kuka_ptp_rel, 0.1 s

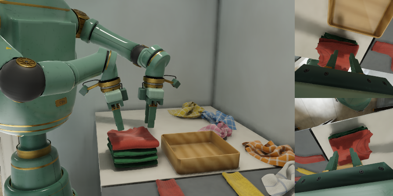R joints 68 20 -85 112 90 -108 89, 386 -12 933, 16 11 -98, -57 82 0, 36. L joints 68 16 -73 85 107 -116 -44, 468 47 933, -8 -5 -100, 56 -83 0, 36. Torso joints 379. Base. Camera 774 -744 1222, -36 90 -24, 93 37 1

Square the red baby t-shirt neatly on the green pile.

R: PTP_REL {A1 0.20, A2 0.29, A3 0.15, A4 0.31, A5 0.38, A6 0.00, A7 -0.69}
L: PTP_REL {A1 0.27, A2 1.08, A3 0.15, A4 0.04, A5 -0.26, A6 -0.26, A7 -0.82}
